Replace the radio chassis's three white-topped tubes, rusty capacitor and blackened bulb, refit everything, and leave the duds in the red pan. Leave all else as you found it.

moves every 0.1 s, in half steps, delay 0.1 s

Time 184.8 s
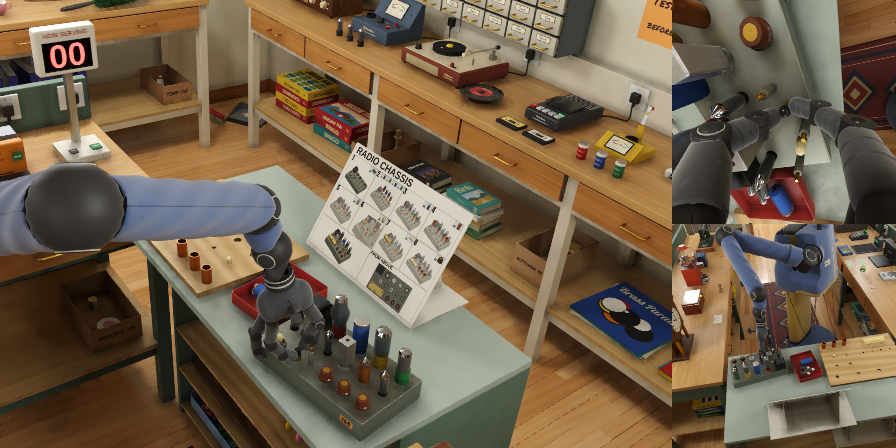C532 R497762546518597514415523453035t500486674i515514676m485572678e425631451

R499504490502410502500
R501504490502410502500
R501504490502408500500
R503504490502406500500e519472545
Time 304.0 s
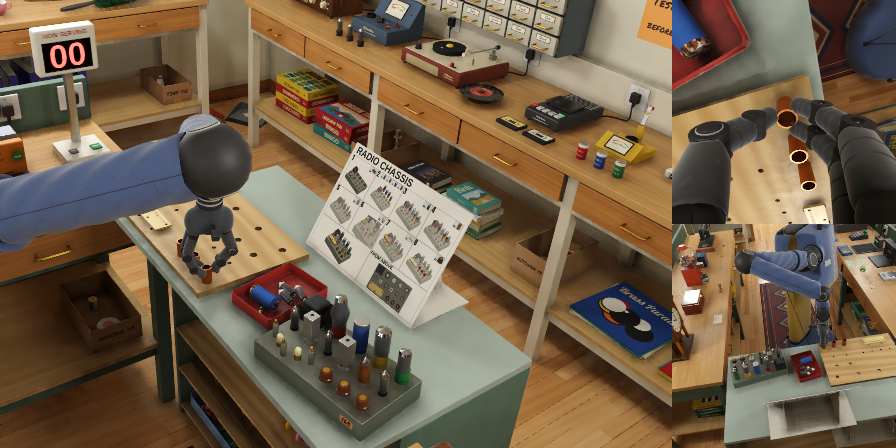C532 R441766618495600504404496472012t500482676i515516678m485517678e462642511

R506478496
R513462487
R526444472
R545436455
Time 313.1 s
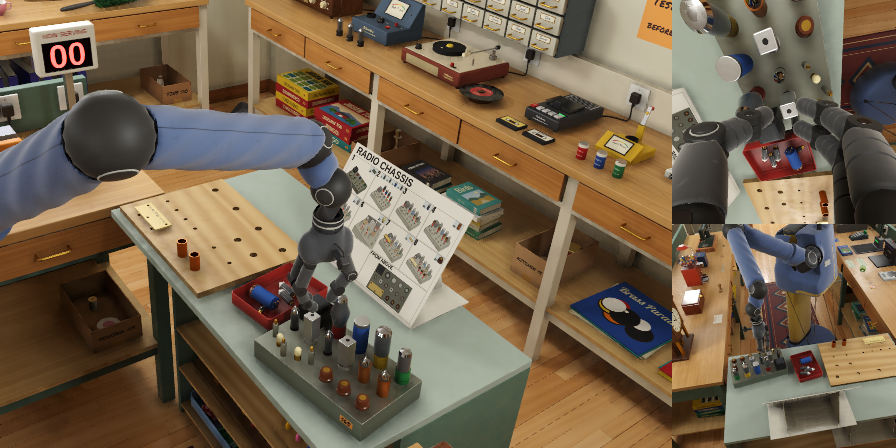C532 R504737560499600507409501458024t500476677i515523679m485522678e433616475

R425508572504490498500
R426510570504488500500
R426510570504488500500
R427510572504488500500
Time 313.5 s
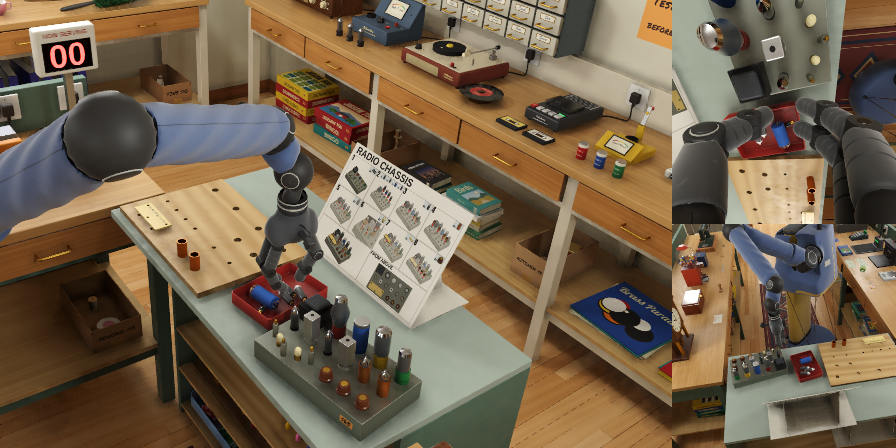C532 R487738576500600508413504451024t500476677i515523679m485522678e434617477

R427510572504490500500
R427514572504490500500
R425516572504488500500
R425516572504488498500e543524549
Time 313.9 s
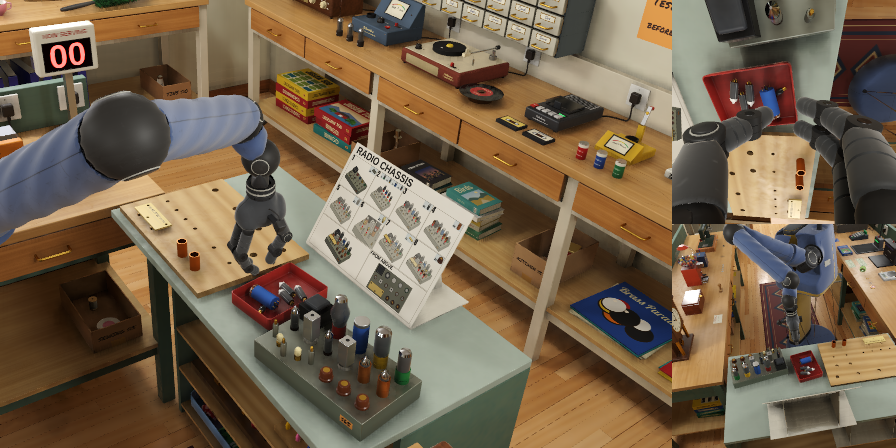C532 R471740593500599510417506444024t500476677i515523679m485522678e439619483

R427516572504490500500e547526555
R431518572504490500500
R432522570504490500500
R430528568504490500500
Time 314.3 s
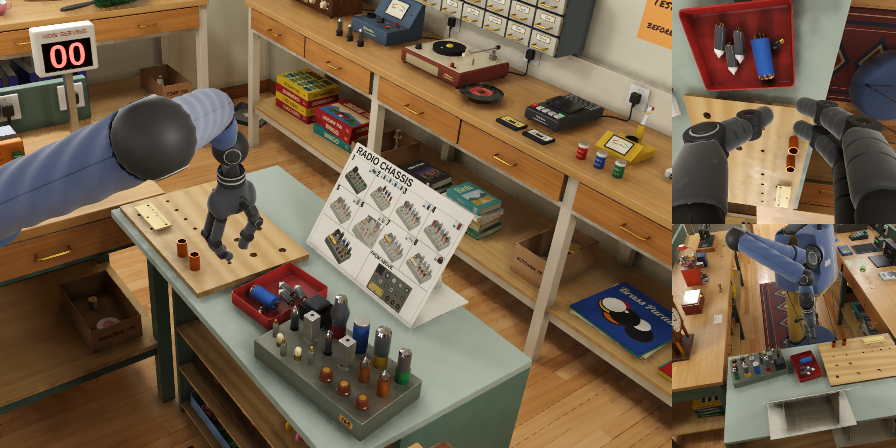C532 R454743609501599512422508438024t500476677i515523679m485522678e448624493

R430530568506488498500
R430532564506488500500
R432536560504490500500
R445540549504492500500
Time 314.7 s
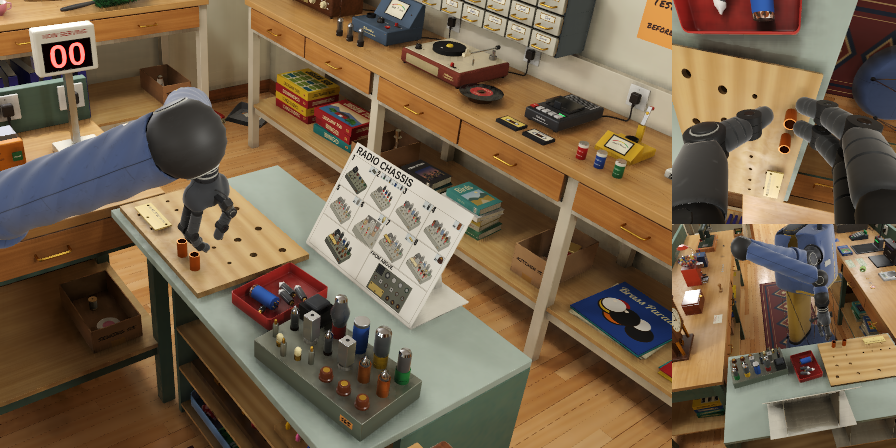C532 R439749624501599515428511432024t500476677i515523679m485522678e457632508

R466538532
R483528513502498500500
R496514502
hold
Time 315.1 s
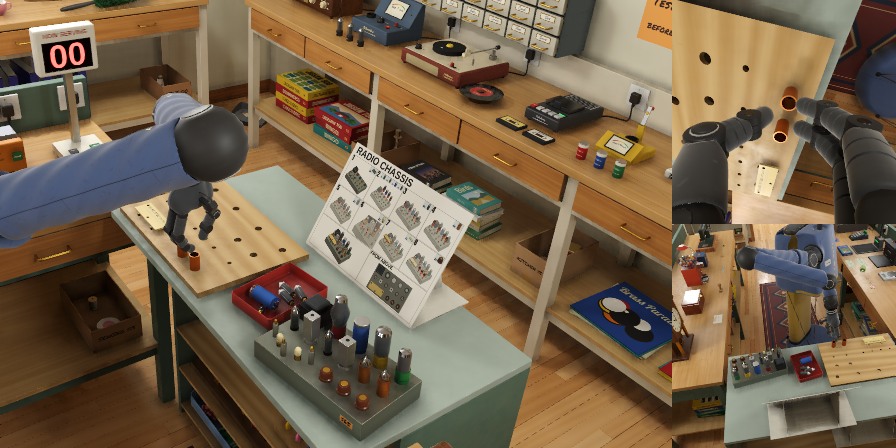C532 R431756631501599516430512430024t500476677i515523679m485522678e461637515

hold
hold
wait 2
R502500496
hold
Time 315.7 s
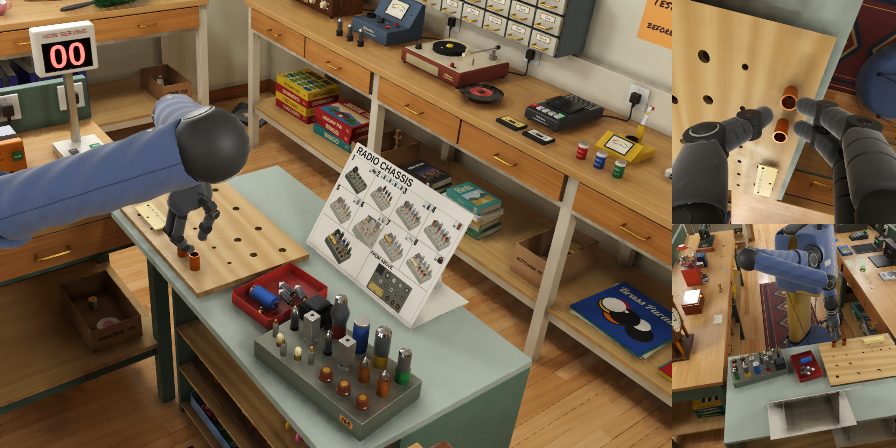C532 R431756631501599516430512430024t500476677i515523679m485522678e461637515

hold
hold
R504518496t500498500i500502500m500502500
R504534496500498500500
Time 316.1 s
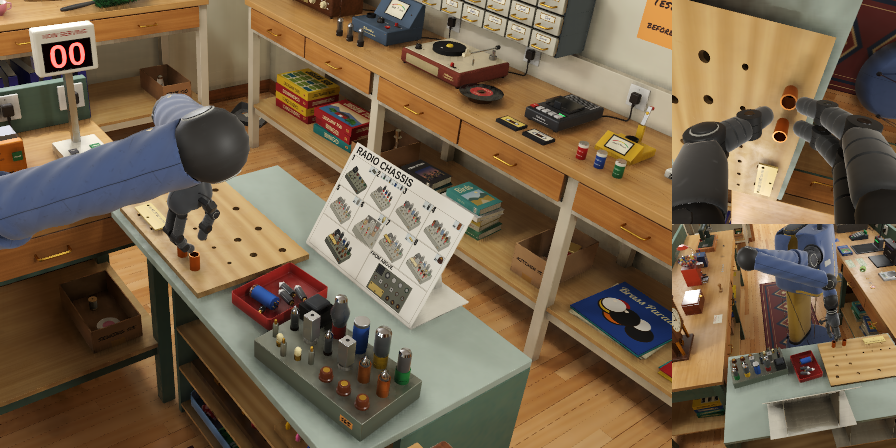C532 R431757631501599516430512430025t500476677i515523679m485523678e461638515

R504544496
R504544496i500500499
R504536498
R502524498
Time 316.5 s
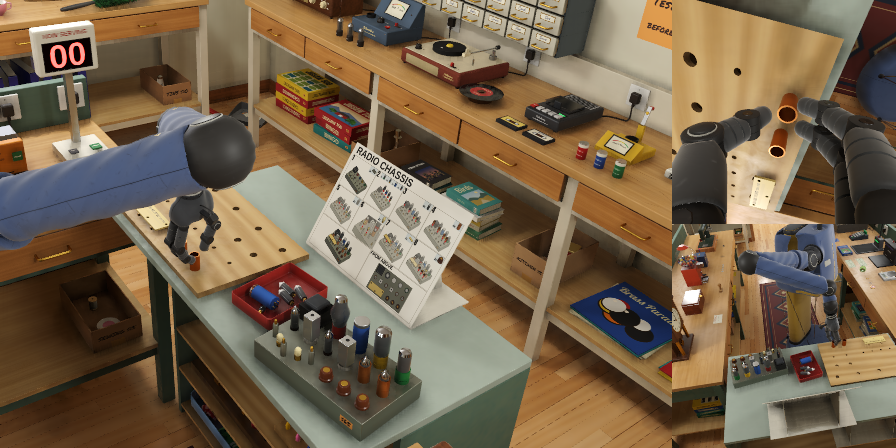C532 R432765631500599516430512429028t500474677i515524678m485524678e463642518

R502514496
hold
hold
hold
Rt500506499i500496500m500494499
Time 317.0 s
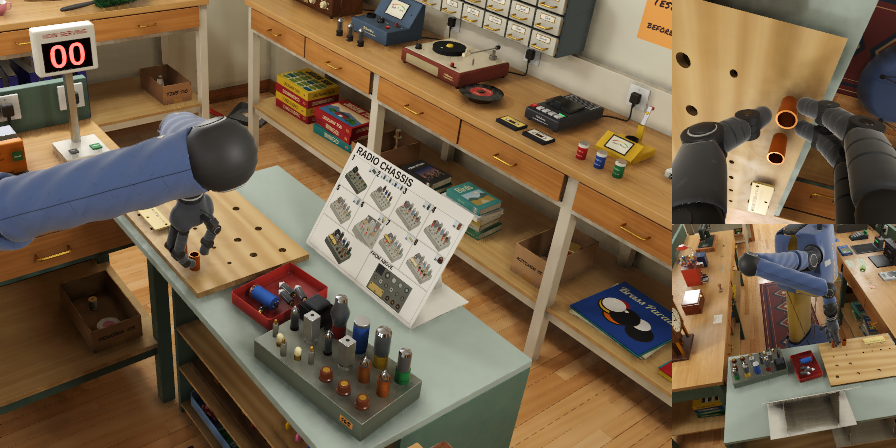C532 R432767631501599516430512429028t500474677i515524678m485524678e464643518

R504502496
Rt500506500i500496500m500494500
Rt500505500i500495500m500495500
R502502496t500499500m500501500
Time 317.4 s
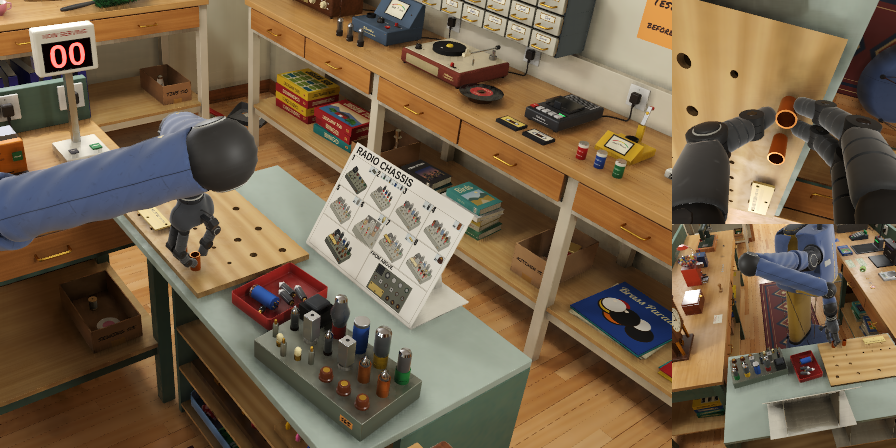C532 R432766631501599516430512429017t500480677i515520678m485519679e464643518

Rt500501499i500500501m500499499
Rt500506498i500498499m500495498
Rt500510497i500496498m500492498
Rt500508498
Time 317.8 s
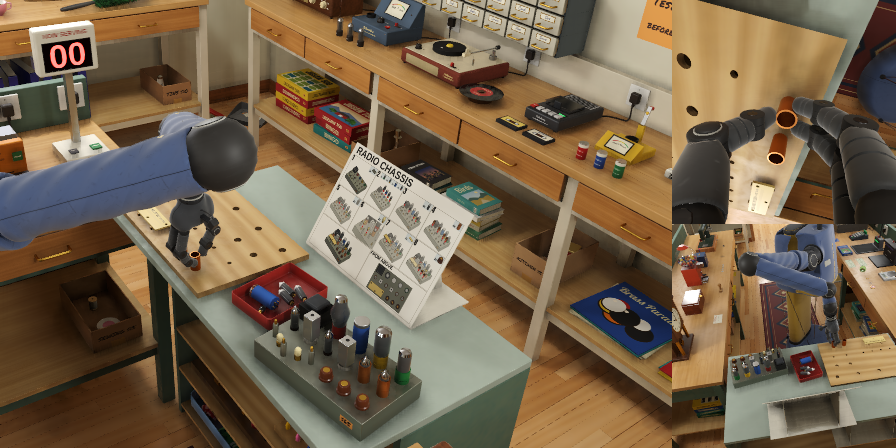C532 R432766631501599516430512429014t500482676i515519678m485518678e464643518

Rt500507497i500494497
Ri500494498
Rt500507497m500493498
R502500496
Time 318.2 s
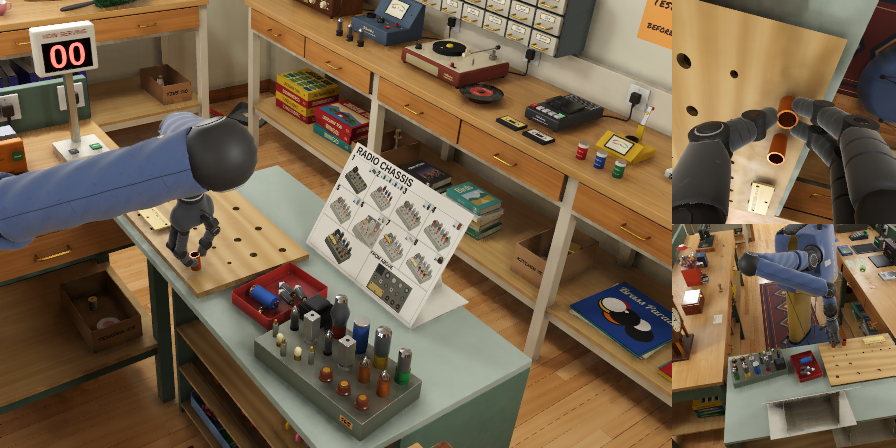C532 R432766631501599516430512429013t500482676i515518678m485518678e464643518

R502496498
R506490494
R511484489
R524476473
